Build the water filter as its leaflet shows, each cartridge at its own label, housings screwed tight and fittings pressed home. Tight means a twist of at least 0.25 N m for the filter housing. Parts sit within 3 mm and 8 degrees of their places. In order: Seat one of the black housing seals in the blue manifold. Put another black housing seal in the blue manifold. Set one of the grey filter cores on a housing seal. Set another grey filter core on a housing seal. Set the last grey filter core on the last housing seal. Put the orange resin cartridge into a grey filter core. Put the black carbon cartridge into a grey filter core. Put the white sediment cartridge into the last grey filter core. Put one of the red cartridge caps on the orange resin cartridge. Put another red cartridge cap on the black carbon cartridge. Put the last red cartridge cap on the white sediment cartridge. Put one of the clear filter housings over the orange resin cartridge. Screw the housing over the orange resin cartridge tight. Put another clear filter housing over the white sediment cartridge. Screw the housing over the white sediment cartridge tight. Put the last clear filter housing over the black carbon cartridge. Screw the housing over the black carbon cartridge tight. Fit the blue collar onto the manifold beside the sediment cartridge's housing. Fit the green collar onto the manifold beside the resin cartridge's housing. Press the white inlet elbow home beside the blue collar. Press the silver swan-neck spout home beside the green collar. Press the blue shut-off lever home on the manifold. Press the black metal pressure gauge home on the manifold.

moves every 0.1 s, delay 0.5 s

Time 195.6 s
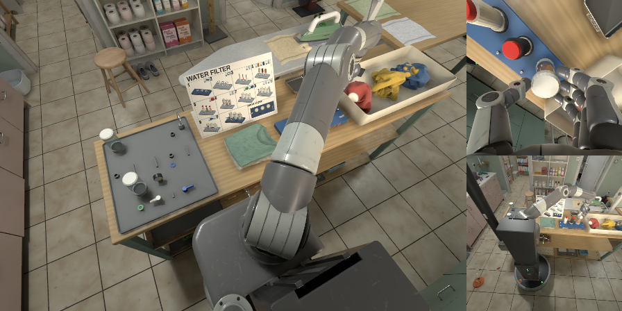C560 R618685438500600500549500587053t500463676i530531677m500540679r470530677e560590362 E474560

R500500500500553500500
R500500500500552500500m500493499
R500500500500552500500
R500500500500552500500t500506499m500492499
R500500499500552500500r500499500e492510505
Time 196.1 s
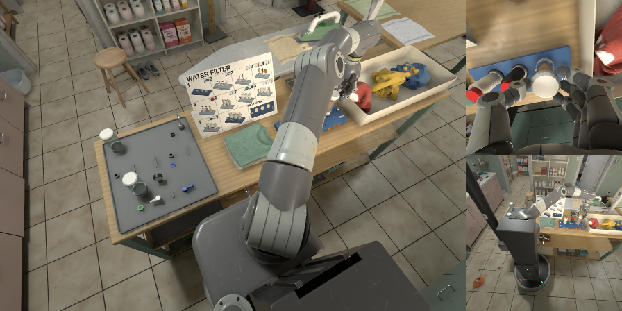C560 R617685438500600500600500506054t500463676i530532677m500540679r470531677e555593365 E474560

R500500499500551500500t500507499
R500500499500550500500
R500500499500550500500
R500500499500550500500
R500500499499550500500
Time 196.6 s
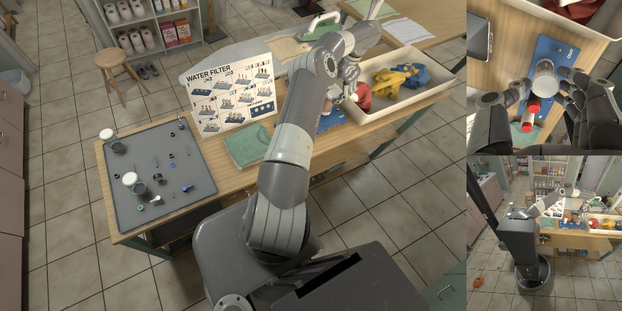C560 R618685439500600500558500419054t500463676i530532677m500540678r470531677e553597367 E474560

R500500499499550500500
R500501499500550500500t500506499m500493499r500501500
R500500499500550500500
R500500499500547500500t500504499m500495499e496510502
R500501498500532500500t500501500m500498500e495512503
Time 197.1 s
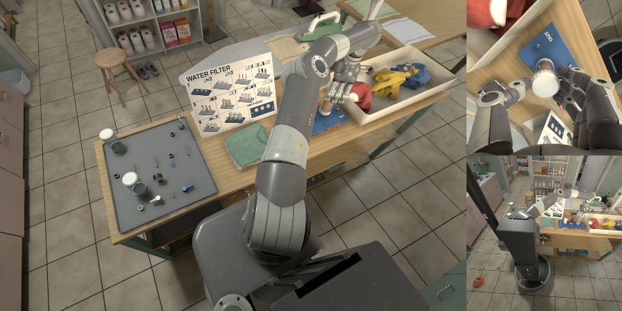C560 R618685439500600500466500406054t500462676i530532677m500539678r470530677e550602368 E474560

R500501499500516500500t500499500i500501500m500501500e497516503
R501500499500508500500t500498500i500502500m500502500r500502500e496521502
R500501499500506500500t500497500i500504500m500503500r500503500e498524503
R500501499500507500500t500496500i500505500m500504500r500505500
R500500500500507500500t500494500i500508501m500506500r500509501
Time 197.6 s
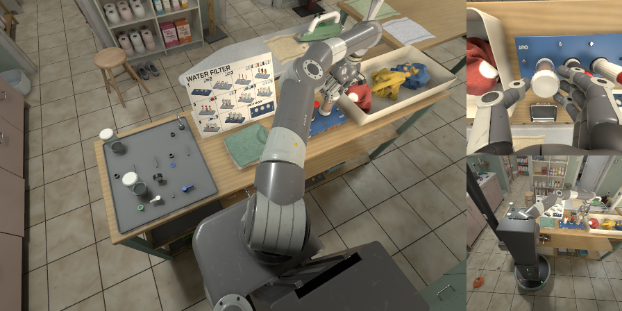C560 R618685439500600500407500464054t500462676i530532677m500540678r470531677e548607370 E474560

R501499499500507500500i500507501m500502500r500508501e506535497
R500501500500506501500m500499500r500506501e509535495
R498502501i500503500r500503500
hold
hold
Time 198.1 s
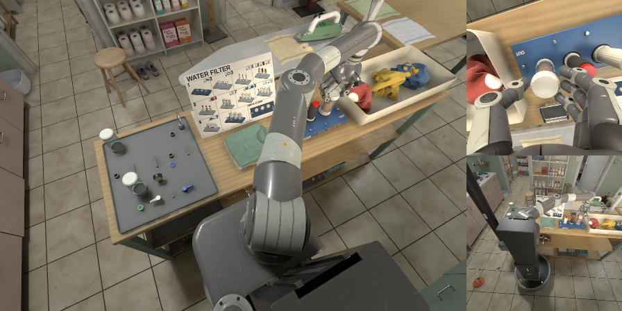C560 R619685438500600500401500487061t500459676i530536677m500543679r470535677e547617371 E474560

hold
hold
R500500500500485500500
R500500500500469500500
R499500501500459500500e498498500
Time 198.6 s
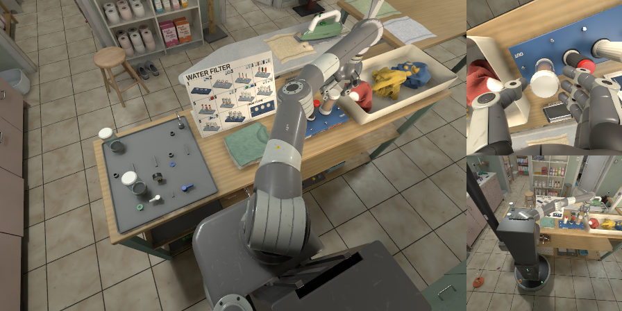C560 R618683439500600499400500493066t500455676i530543678m500544679r470542678e549627370 E474560

R499500501500453500500
R499500501500452500500
R500499500501452500500
R500499500500452500500e498497500
R499500500500452500500
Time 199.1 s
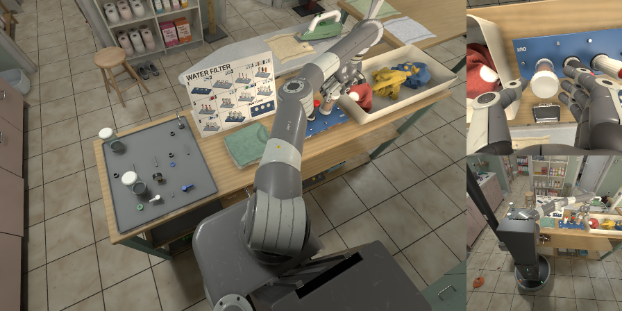C560 R619684438500600500404500471066t500455676i530543678m500544679r470543678e549625370 E474560

R498501500500452500500
R499499500500452500500e497495500
R499499500500452500500
R499501499500453500500
R499500499500453500500e497496501
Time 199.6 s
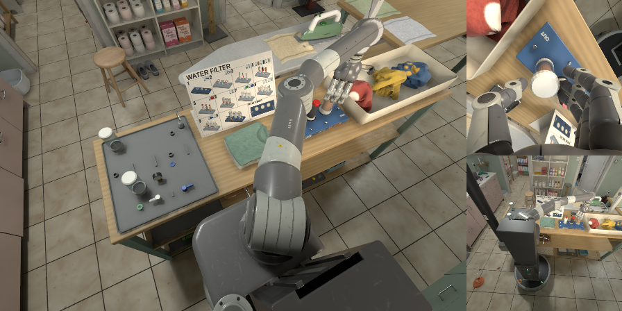C560 R618683439500600500465500406066t500455676i530543678m500544679r470543678e548623370 E474560

R499499499500452500500
R500499499500452500500
R500499499500452500500
R499500499500452500500e497494500
R499500499500451500500
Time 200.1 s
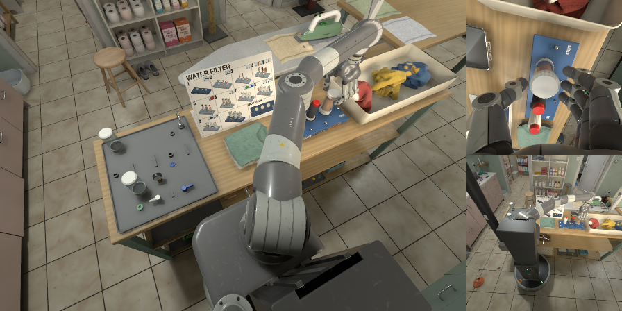C560 R618684439500600500554500416066t500455676i530543678m500544679r470543678e546620371 E474560

R500500499500451500500
R501499499500450500500e500492499
R501499499500450499500
R500500500500450500500e501494499
R500499500500450500500
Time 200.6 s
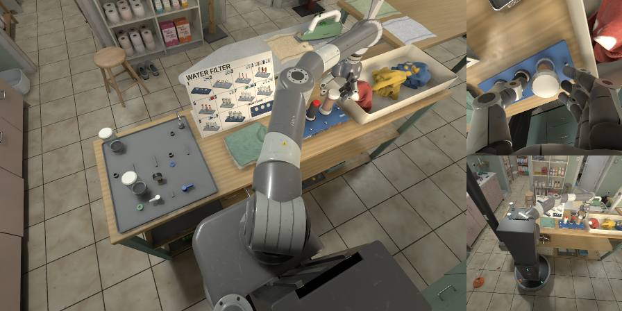C560 R617684438500600500600500502066t500455676i530543678m500544679r470543678e545616371 E474560

R501500499500451500500
R501499499500451500500e503493499
R501499500500450500500
R501500500500450499500
R501500500500450499500
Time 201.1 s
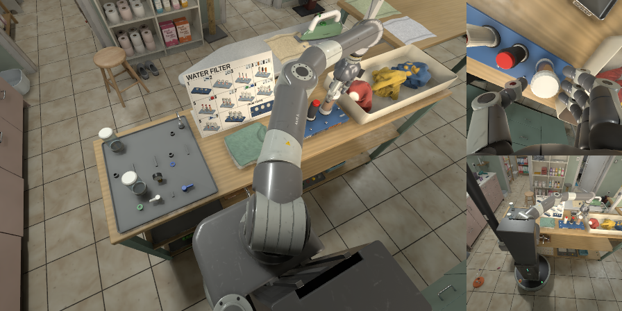C560 R618684438500600500555500584066t500455676i530543678m500544679r470543678e545612371 E474560

R500500500499450500500e504495497
R500499501499450500500
R500500501500450500500
R501499500500450500500e504494498
R500499500500460500500
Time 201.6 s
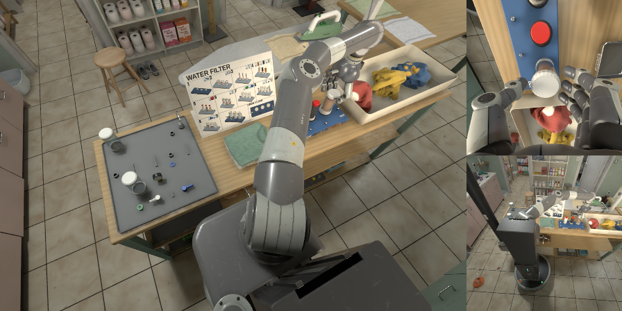C560 R618684438500600501472499596066t500455676i530543678m500544679r470543678e547607370 E474560

R499500501500475500500
R500500501500485500500
R500500500500487500500
R501500499500487500500
R500500499500487500500e505491497
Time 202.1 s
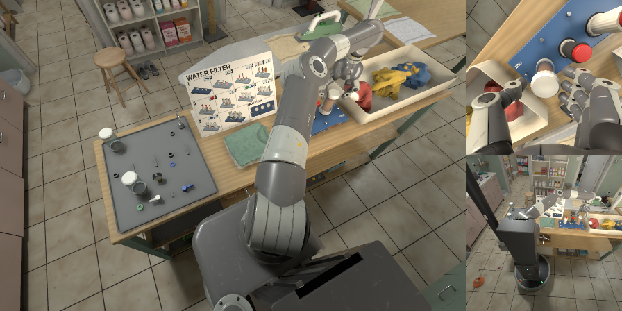C560 R619684438500600500405500531066t500455676i530543678m500544679r470543678e549603369 E474560

R500500499500488500500e512482493
R500500500500488500500e517480490
R500499501500487500500t500505500i500495500m500494499r500495500e520482488
R499499501500487500500e521484487
R500499500500487500500t500505500i500495500r500495500e521487486
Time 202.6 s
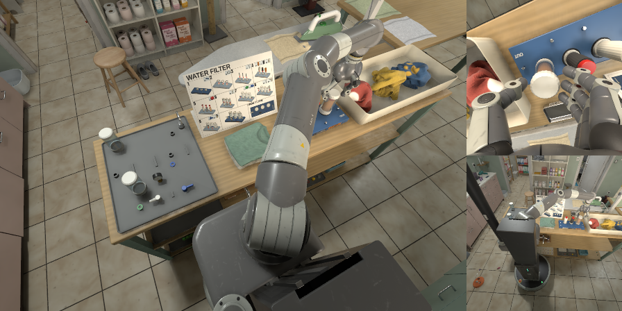C560 R619684438500600500400500492066t500455676i530543678m500544679r470543678e551601368 E474560

R500499500500488500500t500505500i500495500m500499500r500495500e522491487
R500499500500488500500t500501500i500499500r500499500e523493486
R500499501500490500500t500507498i500497499m500496499r500497499e519497489
Rt500514497i500495499m500492499r500494499
Rt500517495i500493498m500490498r500493498
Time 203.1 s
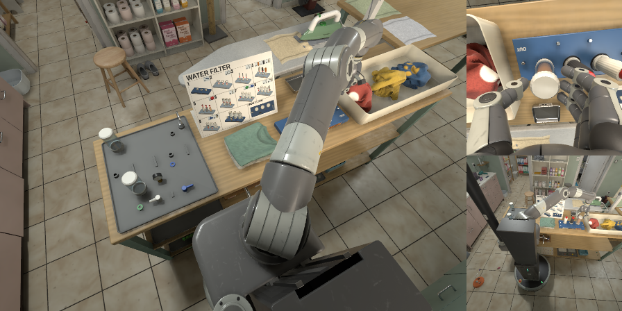C560 R618684438500600500405500468058t500458676i530539678m500540678r470539678e560592363 E474560

Rt500514496i500495499
Rt500513497i500495499m500486498r500495499
R498499499500508500500t500509498i500498500m500488498r500498500
R498499499500522500500t500508499i500500501m500490499r500500501
R499500499500535500500t500507499r500501501
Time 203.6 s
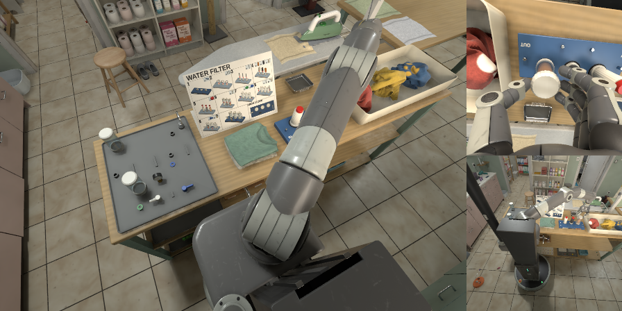C560 R618684439500600500412500453054t500463675i530535677m500540678r470534678e569589357 E474560

R499500499500546500500t500506499i500502501m500491499r500502501
R498500499500551500500t500504499i500502500m500492499
R498500499500552500500t500503499i500502500r500502500
R499500499500551500500i500502500m500493499r500502500
R499500500500551500500m500492499
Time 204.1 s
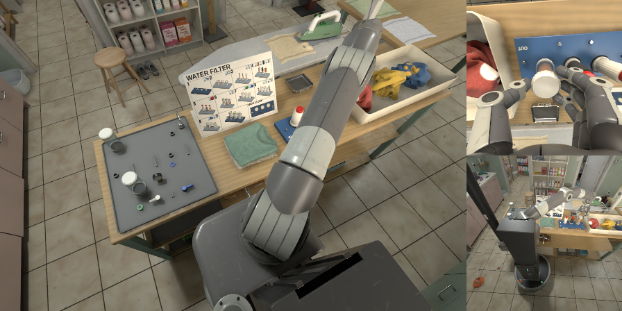C560 R619684439500600500406500467053t500464675i530529676m500541678r470529677e569589357 E474560

R499500500500552500500t500506499
R499500499500552500500t500507499i500499500m500491499r500499500
R499500499500552500500t500508499
R500500500500552500500
R499500500500551500500t500506499
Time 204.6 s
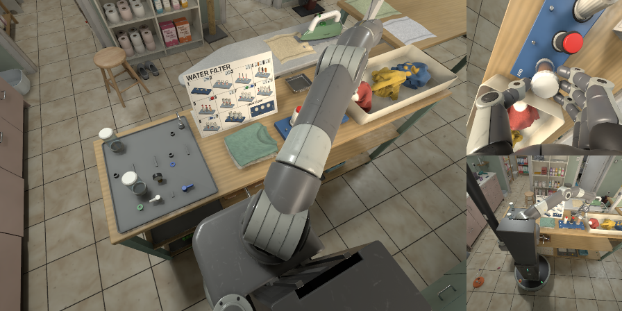C560 R618684438500600500418500557054t500463676i530532677m500540678r470531677e565589359 E474560

R500500500500551500500m500492499
R500500500500552500500t500505499
R500500500500552500500t500504499i500501500m500493499r500501500
R500500500500551500500t500503499e490508507
R500500500499552500500
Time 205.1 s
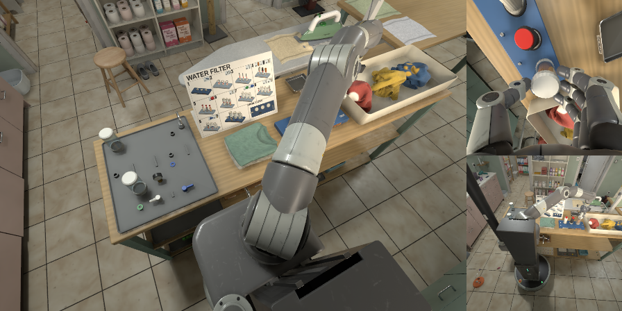C560 R618684438499600500514500599053t500463676i530531677m500540678r470531677e561589361 E474560

R500500501499552500500
R500500501500551500500t500505499m500492499
R500500500500551499500t500507499i500499500r500499500
R500500500500552499500t500508499
R500500501500552500500
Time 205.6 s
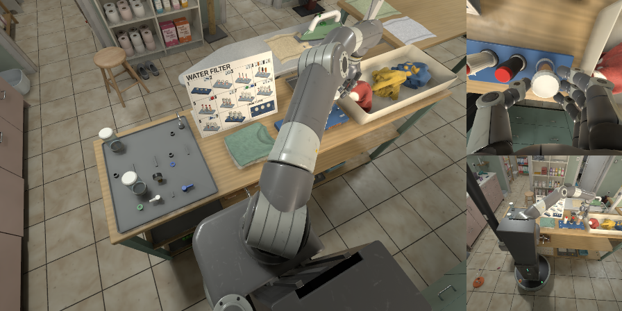C560 R618684438500600500591500542054t500463676i530532677m500540679r470532677e557591364 E474560

R501501500500552500500t500506499
R501501500500552500500t500505499
R501500500500552500500t500504499i500501500r500501500
R501501499500552500500m500494498
R501501499500551500500
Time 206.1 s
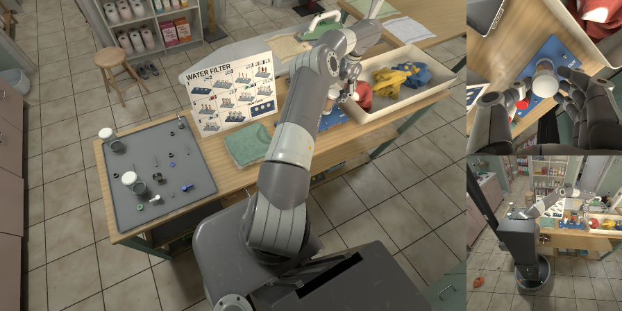C560 R617684439500600500589500455053t500463676i530532677m500539679r470531677e553595366 E474560

R501500499500551500500m500494499
R501500499500552500500t500507499m500493499r500499500
R501500499500551500500t500508499i500499500
R501500499499543500500m500492499e496511502
R500500499499532500500
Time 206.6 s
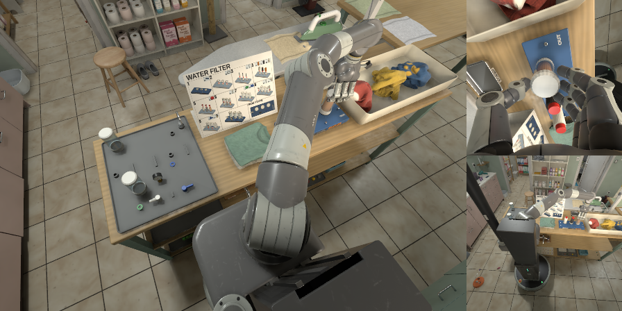C560 R618684439500600500501500400053t500462676i530532677m500539678r470532677e551600368 E474560

R500501499500518500500t500507499m500492499
Rt500505499m500493499
Rt500504499i500501500r500501500
R500500499m500494499
Rt500505499m500493499
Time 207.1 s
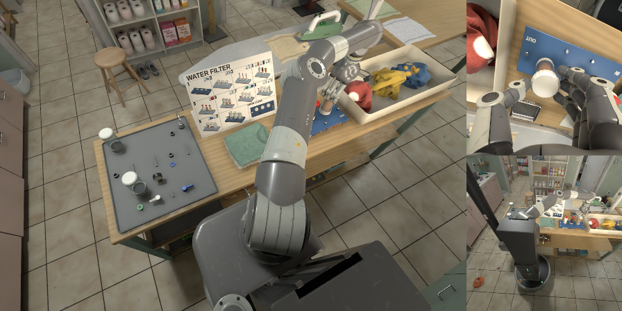C560 R618685439500600500422500437053t500463676i530532677m500539678r470531677e549605369 E474560

R501501500t500513497i500496499m500489498r500496499
R502501500500500500500t500522494i500492498m500484497r500492498
R502501500500506500500t500524493i500490498m500482496r500490498
R501501499500512500500t500523493i500492499m500480496
R500501499500509500500t500523493i500492499m500477495r500493499
hold
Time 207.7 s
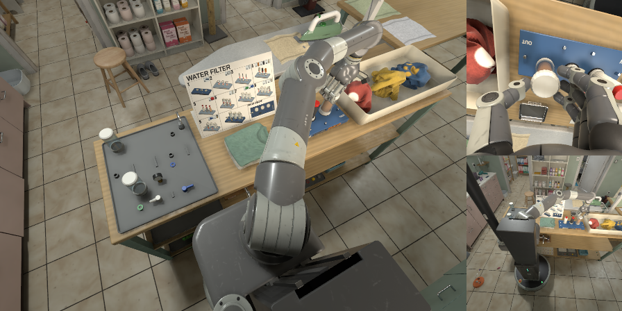C560 R618685439500600500416500446053t500463676i530532677m500539678r470532677e549606369 E474560

Ri500493498
hold
R500501499500501499500
R500501499500507499500
R500501499500512500500
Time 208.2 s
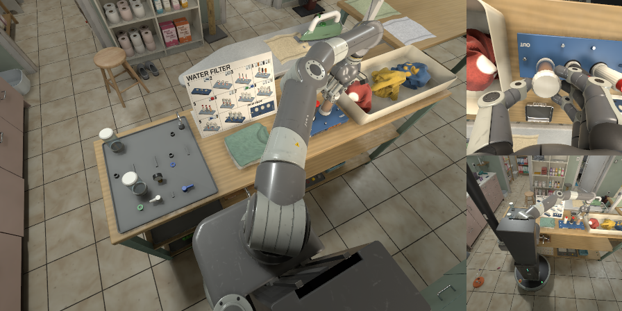C560 R619685439500600500410500456051t500466675i530527677m500540678r470526677e550607369 E474560

R500501499500509500500
hold
hold
R500501499500505500500
R500501499500509500500e498510502
R500501499500507500500
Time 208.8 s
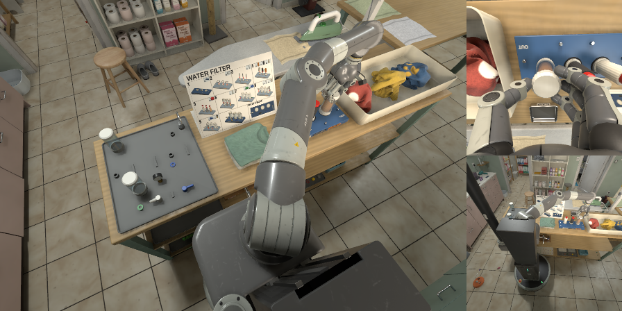C560 R619685439500600500406500466051t500466675i530527677m500540678r470526677e550607369 E474560

hold
hold
Rt500512497i500497499m500488498r500497499
Rt500499500i500499500m500499500r500499500
R500500499t500498500i500501500m500501500r500502500
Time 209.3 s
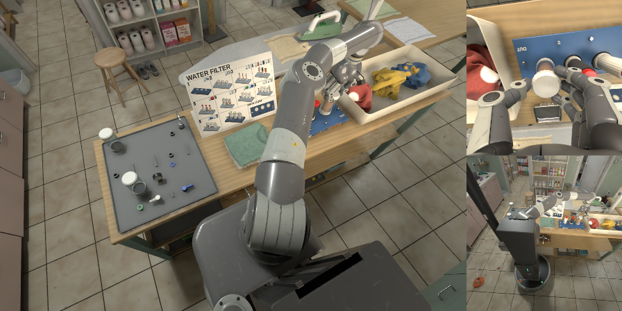C560 R619684439500600500404500473051t500466675i530526676m500540678r470526677e549608370 E474560

Rt500498500i500503500m500503500r500503500
Rt500497500i500505500m500504500r500504500
Rt500493500i500513501m500508500r500513501
Rt500491500i500513501r500516501
R500500500t500494500m500502500r500512501
Rm500497499r500505500
Ri500502500m500494499
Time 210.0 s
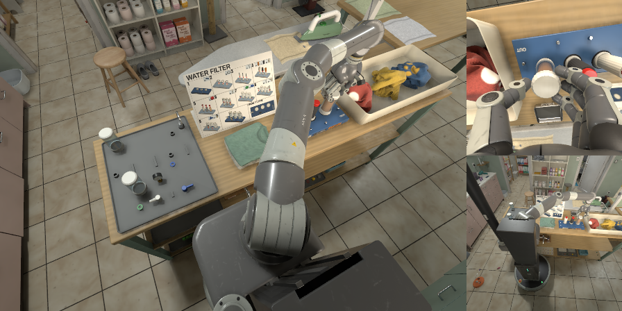C560 R619684439500600500403500474056t500463676i530528677m500542678r470528677e549609370 E474560

Rm500495500
hold
hold
R499492500
R497483499500499500500t500497500i500504500m500502500r500503500
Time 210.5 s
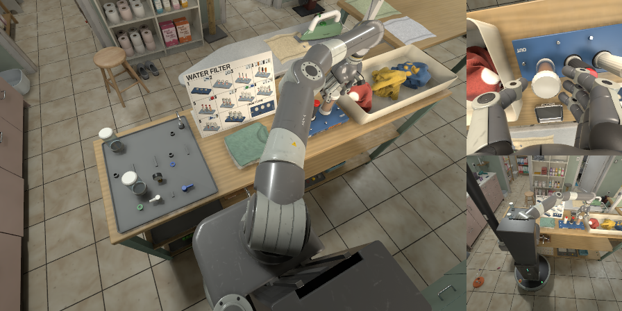C560 R619684439500600500403500475068t500456676i530542678m500547678r470543678e549609370 E474560

R487474494500495500500
R476470488500491500500
R462473483500486499500
R453480478499482499500m500501500
R448486475498480500500e440472494
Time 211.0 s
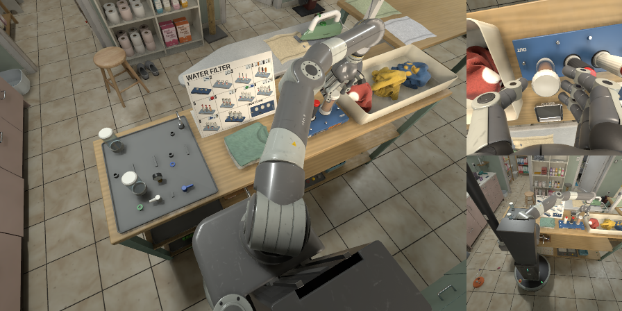C560 R619682439500600500403500475064t500455676i530542678m500543678r470543678e549608369 E474560

R446490474498480500500
R444493473499479500500
R442496473499478500500
R442498473498478500500
R443500473498478500500
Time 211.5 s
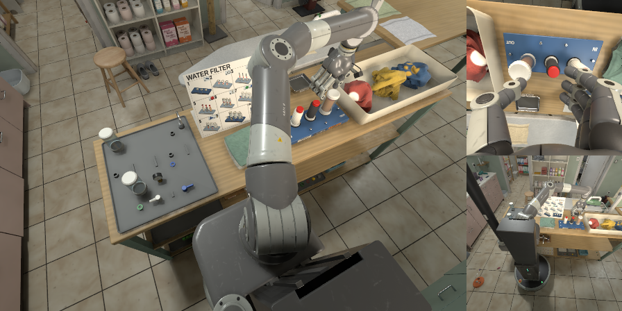C560 R601669430500600501412501452069t500453676i530546677m500545678r470545678e526592370 E474560

R443501473498478500500
R443501473498479501500
R443502473498479501500
R444503473499478500500
R443504473499478500500
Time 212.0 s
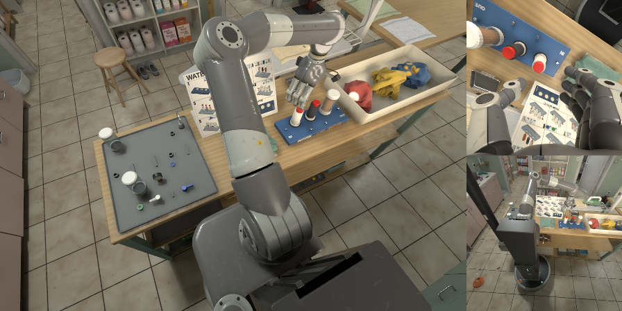C560 R570667415501600501439502421069t500453676i530546677m500545678r470545678e494577359 E474560

R443504473499479500500
R444505473499479500500
R444505473499479501500
R444505473499479501500
R444506474499479500500
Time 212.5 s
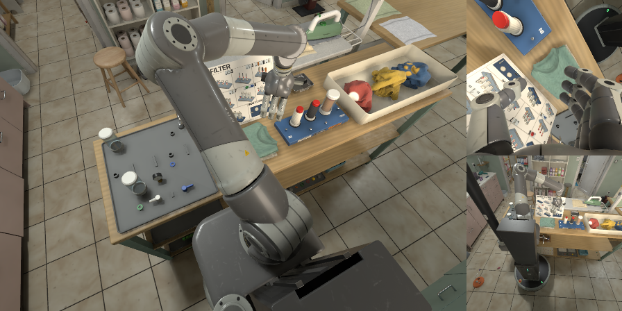C560 R539668400501600501476501403069t500453676i530546677m500545678r470545678e473564339 E474560

R444507474499479500500
R444507473499478500500
R445506473499478500500
R445506473500479501500
R444506473500479501500
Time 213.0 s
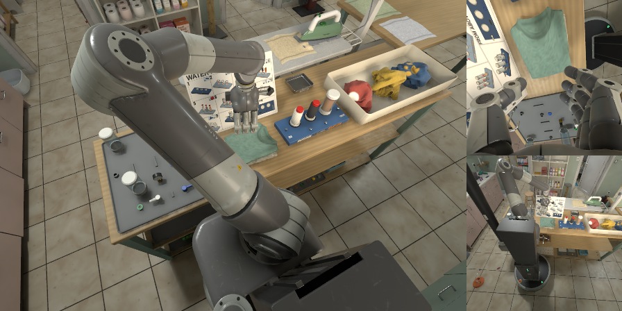C560 R511670387500600501512501401069t500453676i530546677m500545678r470545678e460555315 E474560

R445506473499479500500
R445506474499479500500
R444507474500479501500
R444506473500479501500
R445506473500479501500
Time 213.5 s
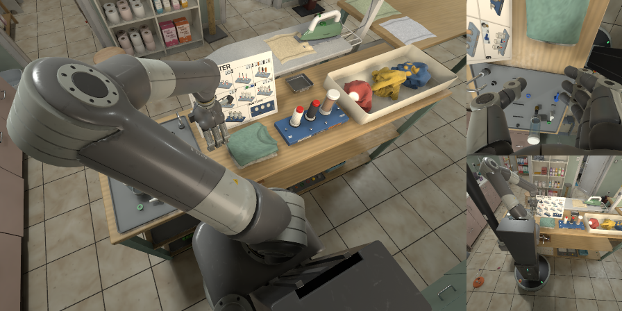C560 R480674372500600501551500414069t500453676i530546677m500545678r470545678e454552292 E474560

R445506474500479501500
R444507474499479500500
R445507473499479500500
R445507473500479501500
R449506475500481501500
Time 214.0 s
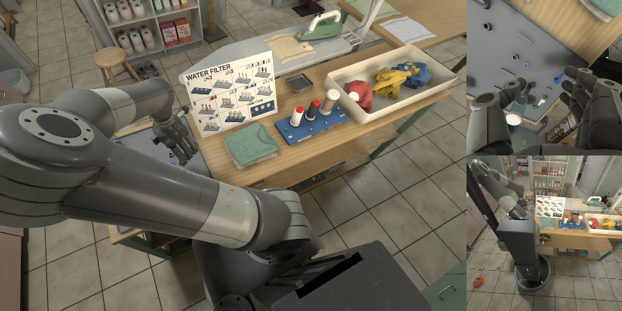C560 R446678356501600501584500445069t500453676i530546677m500545678r470545678e452552276 E474560

R454506478500483501500
R467505485500487501500
R481503491500492501500
R492502496
R497500499499499501500
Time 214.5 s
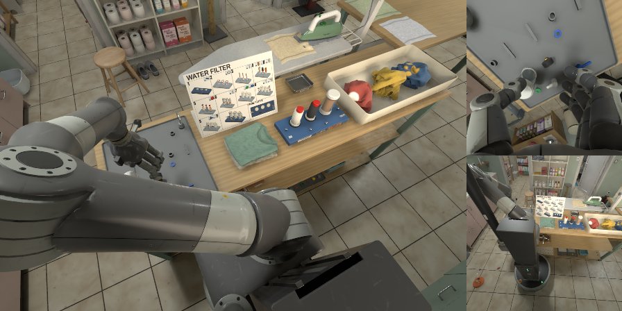C560 R418681342501600500598499479069t500453676i530546677m500545678r470545678e449556267 E474560

hold
hold
R501500500
hold
hold
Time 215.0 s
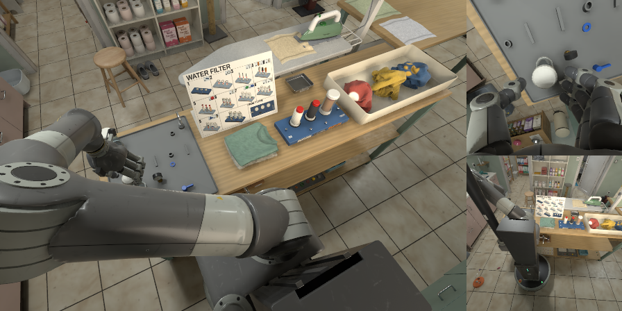C560 R402684335501600500600499500069t500453676i530546677m500545678r470545678e446560264 E474560

R501504501e496499501
R501509501e494502501
R500513501501500500500e494505502
R500514501t500504500i500496500m500496500r500496500e495507502
R500511500t500511500i500488500m500489500r500489500e496506501
R501508499t500504500i500498500m500498500r500498500
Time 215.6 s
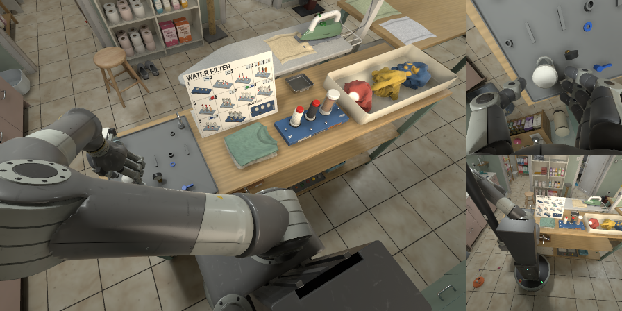C560 R402683335500600500600500500069t500453676i530546677m500545678r470545678e446560265 E474560

R501504500t500502500i500499500m500498500r500498500
Rt500505500i500496500m500501500r500495500
Rt500505500i500496500r500495500
R500500500i500496500r500495500
R500499500t500502500i500500501m500498500r500499500
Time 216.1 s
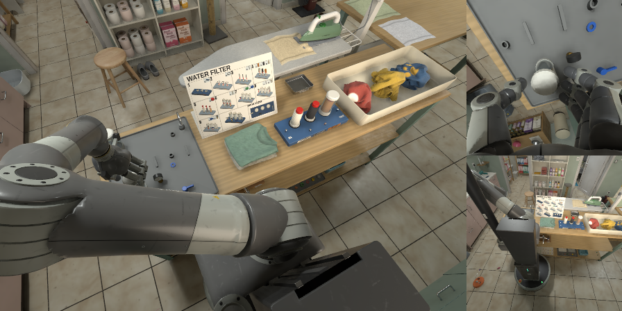C560 R402691335500600501600500500066t500454676i530544678m500544678r470544678e443564266 E474560

R501492500t500506499i500498500m500495500r500498500
R502483501500499500500t500512497i500495499m500492499r500495499
R510470505500494500500t500513497i500494499m500491499r500494499
R520461509500488500500t500512497i500494499m500488498r500494499
R533461516499481500500t500509498m500489498
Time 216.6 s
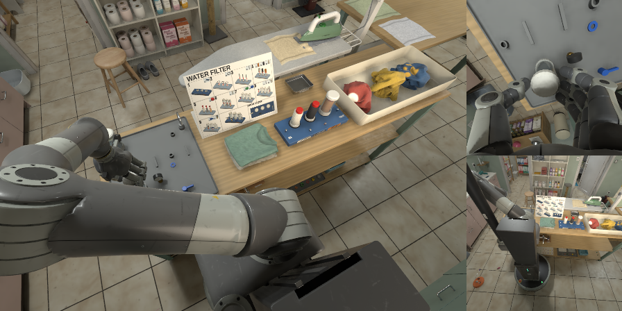C560 R402692335500600501600500500056t500462676i530537678m500541678r470535678e443565266 E474560

R544466521499474499500t500506499i500499500m500490498r500498500
R550472525500471499500t500504499i500501500m500491498r500501500
R553478526500469500500t500503500i500502501m500492499
R555483526500468499500t500502500i500503501r500502501
R555485527500468499500t500501500m500493499
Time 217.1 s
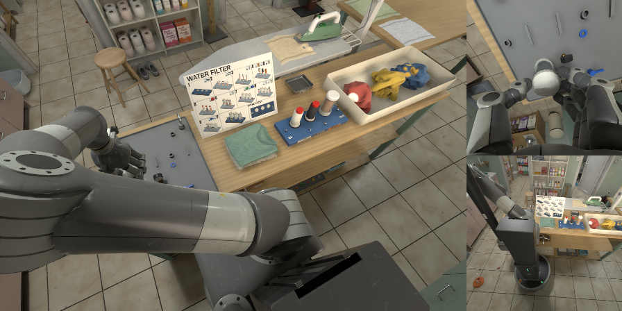C560 R405683337500600501600500507053t500466675i530532677m500542679r470531677e450556267 E474560

R555487527500467499500i500502500
R556490526500467499500m500494499r500501500e531486521
R556491527500468499500e528489519
R556492527500467499500e527491519
R556494527500467499500m500493499
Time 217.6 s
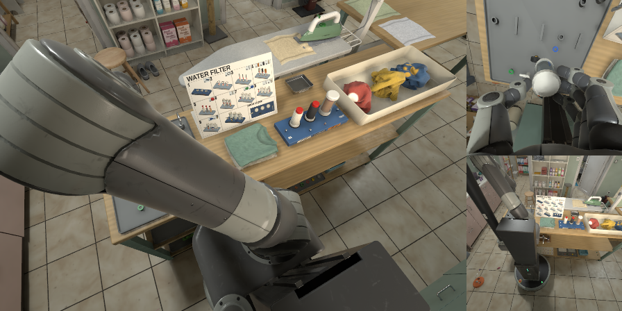C560 R434666350499600501579500561054t500464676i530532678m500541679r470531677e470537280 E474560

R556494527500467499500t500504499r500499500
R555495526500467499500i500499500
R554496526500468500500m500493499
R553497526500469500500
R553497526501469499500
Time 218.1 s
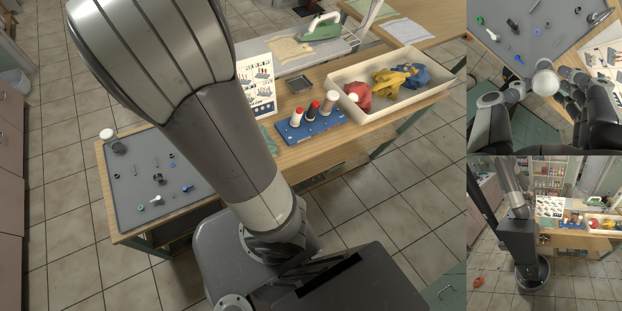C560 R461661363499600500534500594054t500463676i530533678m500541679r470532678e488529292 E474560

R553498526501468499500
R553498526500468499500i500501500m500494499r500501500
R554498526500468499500t500503500e511507525
R555498526500468500500e513509526
R556498527501467500500m500493499e518510527
